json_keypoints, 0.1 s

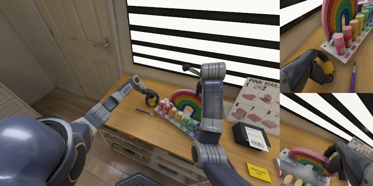R 609 -99 226, 0 0 -100, 94 -34 0, 12, tips 15 34 123, 23 61 125, 7 61 125, -10 41 58, -21 40 52. L 610 148 18, -21 -22 -95, -71 70 -1, 56, tips 15 -12 124, 24 -82 125, 6 -84 125, -10 -40 66, -21 -39 59. Base. Camera 108 33 652, 64 28 -72, 40 -92 0
{"right": {"points": [609.1, -99.4, 346.4, 593.7, -93.9, 226.5, 624.0, -104.7, 226.4], "thumb": [14.8, 33.8, 123.2], "index": [23.3, 60.8, 124.8], "middle": [7.0, 60.9, 124.8], "ring": [-9.8, 41.2, 57.6], "little": [-21.5, 40.3, 52.3]}, "left": {"points": [634.5, 175.1, 132.1, 582.6, 175.1, 17.4, 637.0, 121.7, 18.1], "thumb": [14.7, -11.7, 124.3], "index": [24.0, -81.9, 125.5], "middle": [6.1, -84.0, 125.4], "ring": [-9.7, -40.1, 65.6], "little": [-21.5, -39.2, 59.1]}, "base": [0.0, 0.0, 0.000]}

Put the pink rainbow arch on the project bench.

{"right": {"points": [608.9, -99.0, 363.2, 600.2, -95.6, 243.1, 619.2, -102.4, 243.2], "thumb": [17.6, 56.4, 114.2], "index": [21.4, 49.3, 120.7], "middle": [6.0, 49.4, 119.8], "ring": [-9.8, 41.8, 56.2], "little": [-21.4, 41.2, 51.4]}, "left": {"points": [635.4, 176.9, 148.7, 581.2, 178.1, 34.5, 638.3, 122.9, 34.5], "thumb": [14.6, -13.9, 124.3], "index": [24.0, -79.7, 125.5], "middle": [6.1, -83.3, 126.1], "ring": [-9.7, -40.2, 65.8], "little": [-21.3, -39.2, 59.1]}}
